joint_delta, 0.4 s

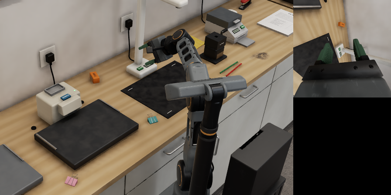R joints 40 3 88 49 62 31, 505 -212 267, 78 21 -59, 61 -2 79, 58. Torso joints 325. Camera -565 1057 1245, 52 -62 -58, -74 -67 6

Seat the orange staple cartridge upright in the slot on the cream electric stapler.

R417600410385432449500
